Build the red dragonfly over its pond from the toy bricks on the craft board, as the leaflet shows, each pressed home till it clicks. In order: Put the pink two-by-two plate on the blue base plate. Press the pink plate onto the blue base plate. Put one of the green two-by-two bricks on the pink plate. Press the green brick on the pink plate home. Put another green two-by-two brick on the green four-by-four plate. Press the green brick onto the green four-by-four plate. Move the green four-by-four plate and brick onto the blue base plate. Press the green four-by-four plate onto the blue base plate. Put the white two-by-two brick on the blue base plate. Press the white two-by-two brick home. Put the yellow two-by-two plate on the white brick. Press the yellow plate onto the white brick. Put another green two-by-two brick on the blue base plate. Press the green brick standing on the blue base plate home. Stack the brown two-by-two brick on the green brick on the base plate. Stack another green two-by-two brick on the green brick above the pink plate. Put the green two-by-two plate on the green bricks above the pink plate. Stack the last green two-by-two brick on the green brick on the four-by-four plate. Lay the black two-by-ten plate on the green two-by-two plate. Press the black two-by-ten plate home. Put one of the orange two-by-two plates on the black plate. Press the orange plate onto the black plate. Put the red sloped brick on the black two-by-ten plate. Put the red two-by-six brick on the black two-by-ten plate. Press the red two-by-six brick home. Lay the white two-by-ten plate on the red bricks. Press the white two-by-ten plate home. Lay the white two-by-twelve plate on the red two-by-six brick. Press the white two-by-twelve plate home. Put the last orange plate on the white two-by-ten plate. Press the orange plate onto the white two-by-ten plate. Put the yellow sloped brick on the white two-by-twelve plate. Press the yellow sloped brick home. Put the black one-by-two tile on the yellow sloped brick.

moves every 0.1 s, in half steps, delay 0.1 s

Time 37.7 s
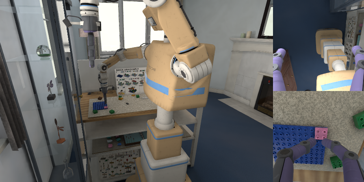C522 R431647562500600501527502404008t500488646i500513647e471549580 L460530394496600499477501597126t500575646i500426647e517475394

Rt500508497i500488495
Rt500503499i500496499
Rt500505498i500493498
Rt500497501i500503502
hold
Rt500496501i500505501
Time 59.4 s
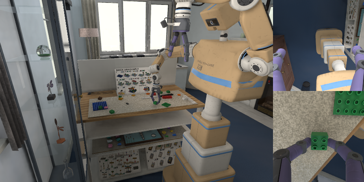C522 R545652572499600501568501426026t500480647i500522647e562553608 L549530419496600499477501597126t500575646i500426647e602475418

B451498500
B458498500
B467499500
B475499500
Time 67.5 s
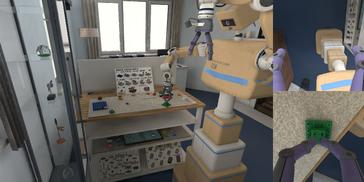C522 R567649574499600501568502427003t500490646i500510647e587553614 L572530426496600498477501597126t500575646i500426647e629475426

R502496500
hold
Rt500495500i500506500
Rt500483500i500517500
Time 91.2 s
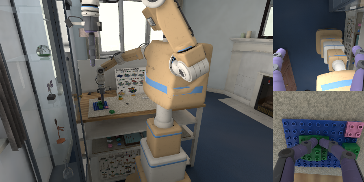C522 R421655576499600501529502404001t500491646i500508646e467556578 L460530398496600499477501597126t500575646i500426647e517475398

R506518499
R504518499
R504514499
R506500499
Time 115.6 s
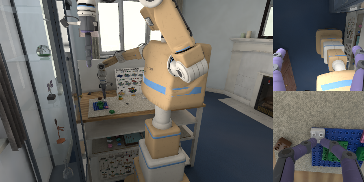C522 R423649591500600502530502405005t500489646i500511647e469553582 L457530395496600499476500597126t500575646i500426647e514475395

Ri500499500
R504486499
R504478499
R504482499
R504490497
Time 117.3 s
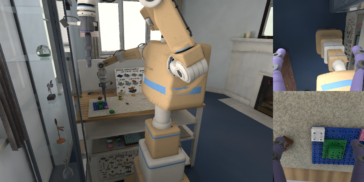C522 R423646591500600502530502405126t500426646i500573647e470552583 L457530395496600499476501597126t500575646i500426647e514475395

R524498509500508500500t500505501i500495500
R545500521500516500500t500514501i500488500
R564502534500522500500t500513500i500489500
R576502541500526500500t500509499i500490499
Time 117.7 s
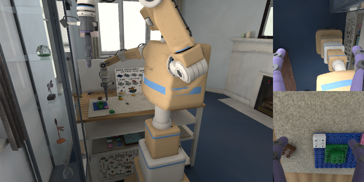C522 R428647594500600502523502403113t500435647i500565647e473551586 L457530395496600499476500597126t500575646i500426647e514475395

R585502548500530500500t500506499i500490499
R592504550498532500500t500505500i500489500
R592504550498530500500t500505500i500488500
R595504552500532500500t500506500i500488497
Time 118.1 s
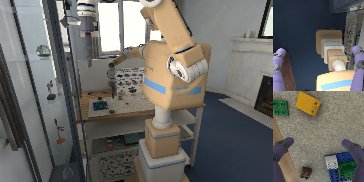C522 R446648604500600502501502400092t500444646i500552647e487548596 L457530395496600499476500597126t500575646i500426647e514475395

R594504550500532500500t500507500i500488493
R597504551498532500500t500508500i500486486
R595504552498532500500t500508498i500488487
R593504552500532500500t500508495i500496493
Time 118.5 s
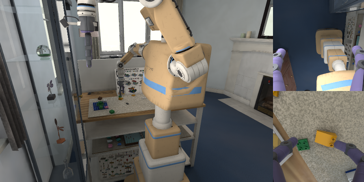C522 R465650615501600501479501402065t500453646i500534636e499541601 L457530395496600499476500597126t500575646i500426647e514475395

R593504552500532502500t500508492i500498497
R588504549500530502500t500510489e528488508
R578504543500526500500t500511493i500498499
R565502536500522500500t500509500i500490496
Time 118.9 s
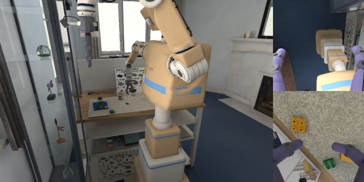C522 R484652626501600501457501410049t500465636i500531631e505536602 L457531395496600499476500597126t500575646i500426647e514475395

R553500528500518500500t500498501i500499500
R539500520500514502500t500498495i500502500
R525498511t500500493
R511496504500502500500t500502498i500496498
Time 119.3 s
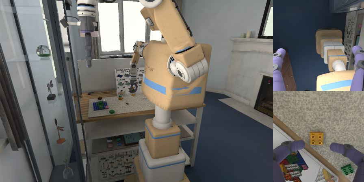C522 R494653631501600501447501415045t500467633i500529630e508535603 L457531395496600499476500597126t500575646i500426647e514475396

Rt500506501i500488496
Rt500499500i500501500
Rt500499498i500505502
Rt500498498
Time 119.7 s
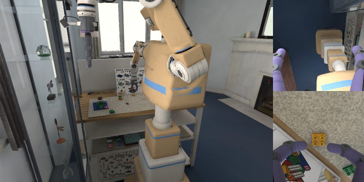C522 R494652632501600501447501415038t500470631i500524629e508535603 L457531395496600499476500597126t500575646i500426647e514475396

R500498498
hold
Ri500501500
hold
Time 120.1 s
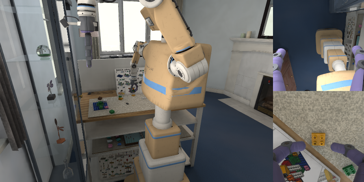C522 R494653632501600501447501415044t500469630i500530631e508536603 L457531395496600499476501597126t500575646i500426647e514475396

hold
R498512500t500502500i500499500
R495526503500498502500
R495534505
R497534505
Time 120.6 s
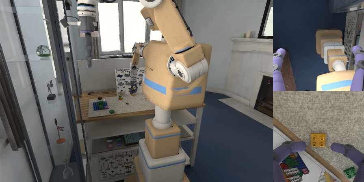C522 R493657632500600501447501415042t500471630i500529631e505539603 L457531395496600499476500597126t500575646i500426647e514475396

R500528500
R502520498
R504510497
hold
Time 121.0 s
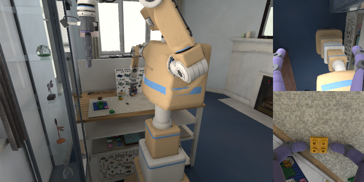C522 R492663633500600501447501415041t500471630i500529630e501545601 L457530395496600499476500597126t500575646i500426647e514475395

hold
Rt500505501i500495501
Rt500505500i500490500
R502498498
Rt500503500i500495500
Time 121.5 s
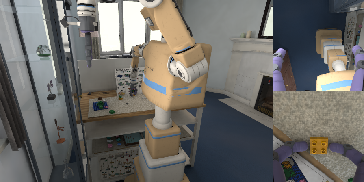C522 R493663633500600501447501415034t500474630i500525630e501546601 L457531395496600499476500597126t500575646i500426647e514475396

Ri500500501
Rt500499500i500498500
Rt500502499i500494498
Rt500504498i500491496
R502494498t500505499i500491497
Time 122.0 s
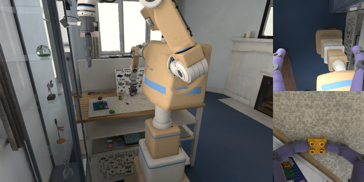C522 R492663633500600501447501415026t500476629i500518630e501546601 L457531395496600499476500597126t500575646i500426647e514475396

R502490498t500505499
R502480498
R499468496t500503499i500496498
R488458490500504500500
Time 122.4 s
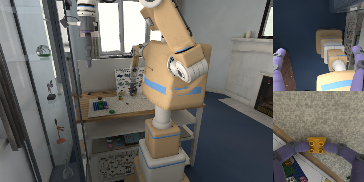C522 R492661632500600501447501415023t500477630i500517630e501544601 L457531395496600498476501597126t500575646i500426647e514475396

R471458479500508500500t500504499i500495499
R450466465500516500500t500502501i500505502
R431478455500522500500t500501502
R518502508500494500500
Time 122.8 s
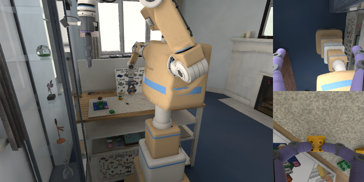C522 R485654627500600501441501420017t500481629i500515629e505538603 L457530395496600498476501597126t500575646i500426647e514475396

hold
hold
hold
hold
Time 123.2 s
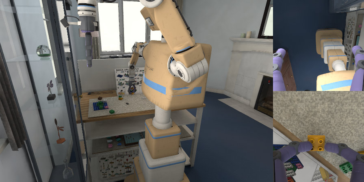C522 R488655630500600501444501417021t500481631i500518630e505538602 L457530395496600498476501597126t500575646i500426647e514475396

hold
hold
hold
R497486496500502500500
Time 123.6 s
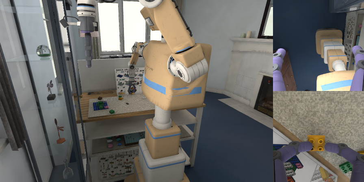C522 R488655630500600501444501417021t500481631i500518630e505538603 L457531395496600499476500597126t500575646i500426647e514475396

R488476490500504500500
R469478480500510500500
R450486467500516500500t500500499
R433492455500520500500
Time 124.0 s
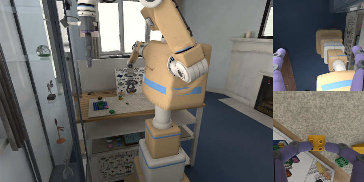C522 R484651627500600501440501420021t500481631i500518630e506536603 L457530395496600498476501597126t500575646i500426647e514475395

R422492447500524500500
R413492445500526500500
R408492442500526498500
R408494442500526498500
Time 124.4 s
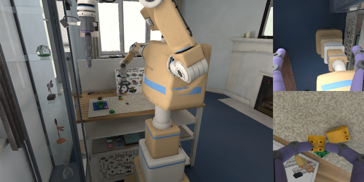C522 R466650616500600501427501432021t500481630i500518630e501539602 L457531395496600498476501597126t500575646i500426647e514475396

R408494442500528500500
R409494443500528500500
R406494442500528500500
R406494442502528500500t500500501e418532452
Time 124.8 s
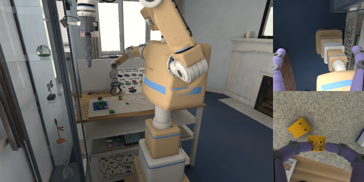C522 R447650604501600500415501447021t500481630i500518630e490547597 L457530395496600498476501597126t500575646i500426647e514475395

R411492445502526500500
R416490450500524500500
R431492455500520500500
R452500467502514502500
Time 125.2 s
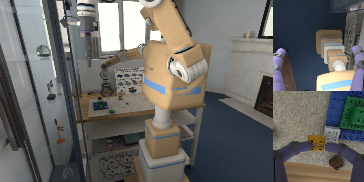C522 R428649593502600500407502464021t500481631i500518630e474552587 L457530395496600498476501597126t500575646i500426647e514475395

R469508478502508502500
R487506488
R497500495500502500500t500500499
hold
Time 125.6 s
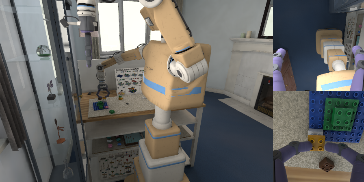C522 R422650589502600501405502469021t500481631i500518630e466555579 L457530395496600498476501597126t500575646i500426647e514475396

hold
hold
R510500498499500504500
R512504498500500508500
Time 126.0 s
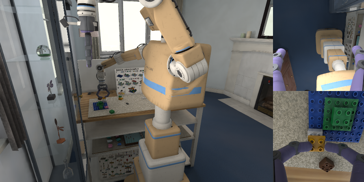C522 R422651589502600500405502469021t500481630i500518630e466556578 L457530395496600499476501597126t500575646i500426647e514475396

R510504498
R505504497
R504506497
R504506497t500500501
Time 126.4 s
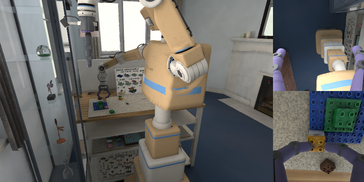C522 R423652589498600500405498469021t500481630i500518630e469556582 L457530395496600498476501597126t500575646i500426647e514475396

R504502499
hold
hold
hold
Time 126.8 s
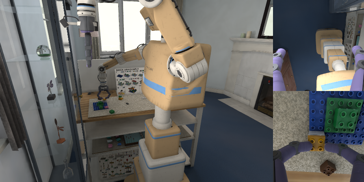C522 R423654589498600500405498469021t500481631i500518630e469557581 L457530395496600498476501597126t500575646i500426647e514475396

hold
hold
Rt500500499
R505494497
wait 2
R504496499
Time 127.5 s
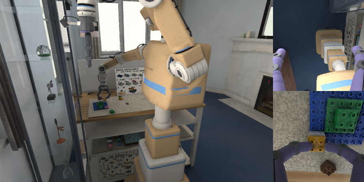C522 R423653589498600500405498469021t500481630i500518630e470556582 L457530395496600499476501597126t500575646i500426647e514475396

hold
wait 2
R502498500t500499501
R502502500
R504502497
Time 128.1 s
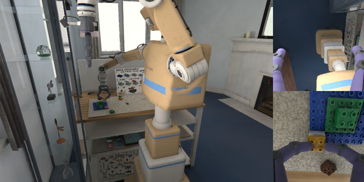C522 R423654590498600500405498469021t500481630i500518630e469556581 L457530395496600498476501597126t500575646i500426647e514475396

R504500497
hold
hold
Rt500492501i500507501
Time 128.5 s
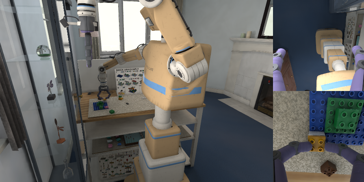C522 R423654590498600500405499469021t500481630i500518630e469557581 L457530395496600499476500597126t500575646i500426647e514475396

Rt500487502i500510501
R504498499t500486502
Rt500488503i500505500
hold
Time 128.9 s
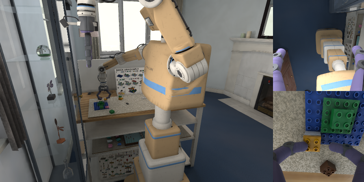C522 R423654589498600500405498469039t500472629i500527631e469557581 L457530395496600499476501597126t500575646i500426647e514475396

R506500499t500493502
hold
Rt500496502
Ri500501500
R506498499
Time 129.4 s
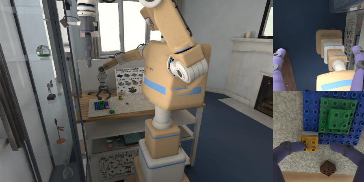C522 R423654589498600500405498469044t500468629i500528631e469557581 L457530395496600499476500597126t500575646i500426647e514475396

hold
R506494499t500498503
R506490499
R504482499t500499502
R504478497t500500501
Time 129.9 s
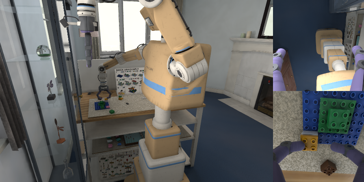C522 R423653590498600500405499469045t500467631i500529631e469557581 L457530395496600498476501597126t500575646i500426647e514475396

R504484497t500501500
Rt500502499
Rt500502499
Rt500502499
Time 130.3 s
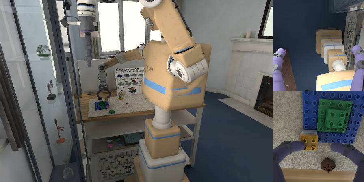C522 R423651590498600500405498469044t500468631i500529631e470555583 L457530395496600498476501597126t500575646i500426647e514475396

Rt500502499
R504494497
hold
hold
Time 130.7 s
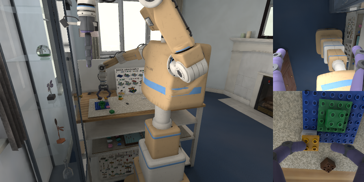C522 R423651589498600500405498469042t500470630i500529631e470555583 L457530395496600498476501597126t500575646i500426647e514475396

hold
R509502502498498502500
R511506504497498505500
R511506504497500505500
R506504499
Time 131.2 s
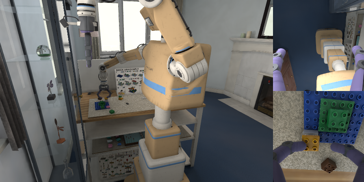C522 R424652590497600499405497469042t500470630i500529631e472555584 L457530395496600499476500597126t500575646i500426647e514475396

hold
hold
hold
R504496499
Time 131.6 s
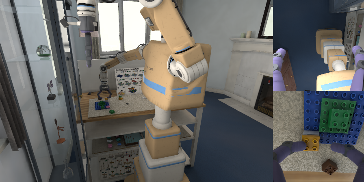C522 R424653590496600498405496469042t500470630i500529631e472556584 L457530395496600499476500597126t500575646i500426647e514475396

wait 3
R502498498
R502500498
R504500497
Rt500497501i500503500
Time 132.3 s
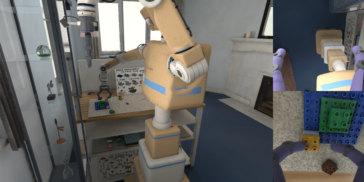C522 R424653590496600498405496469042t500470630i500529631e472556584 L457530395496600499476501597126t500575646i500426647e514475396

R501496496t500496501
R497494495t500495503i500505503
R495492497t500492508i500505505
R497488496t500493507
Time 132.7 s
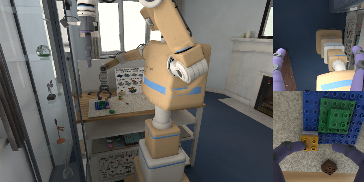C522 R424653590496600498405496469048t500468631i500532632e472556584 L457530395496600499476501597126t500575646i500426647e514475396

Rt500493506
Rt500493504
Rt500493502
Rt500494501
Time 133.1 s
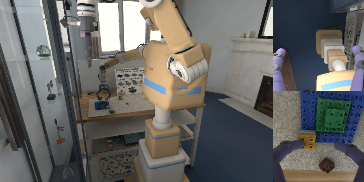C522 R423652590496600498405495469055t500465636i500536636e471555583 L457530395496600499476500597126t500575646i500426647e514475396

Rt500495500
hold
hold
Rt500501499
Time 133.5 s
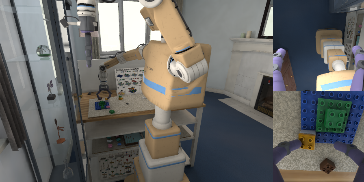C522 R423652590496600498405496469059t500460636i500536636e471556583 L457530395496600498476501597126t500575646i500426647e514475396

R502494498t500500503i500504505
R499490496t500500504
R497486495t500496509i500505509
R495484495t500496508i500505507
